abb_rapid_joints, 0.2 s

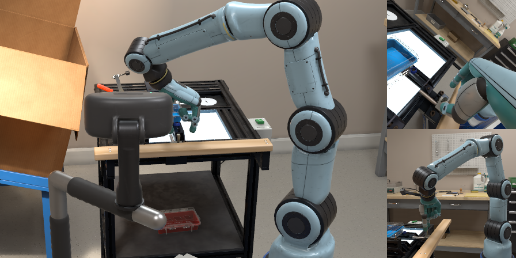R joints -95 -1 11 106 -27 90 138, 313 429 933, 0 1 -100, 81 -59 0, 28, tips 20 24 147, 16 87 151, 8 52 85, -12 48 78, -25 48 69. Camera -1060 -541 1677, 76 51 -41, 57 -82 3
MoveAbsJ [-95.5,-0.8,10.9,106.2,-26.9,89.9,137.9], vmax, fine, tool0;
g_MoveTo 27.8;
Set_thumb [19.8,24.0,146.6];
Set_index [16.3,87.3,151.1];
Set_middle [7.8,51.8,84.9];
Set_ring [-11.7,47.9,78.3];
Set_little [-25.4,47.6,69.4];

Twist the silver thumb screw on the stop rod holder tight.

MoveAbsJ [-95.9,-0.2,10.7,105.5,-26.7,90.4,138.1], vmax, fine, tool0;
g_MoveTo 28.7;
Set_thumb [19.0,23.4,147.2];
Set_index [16.0,87.8,150.4];
Set_middle [7.8,51.8,87.9];
Set_ring [-11.4,48.0,78.9];
Set_little [-25.4,46.5,70.0];
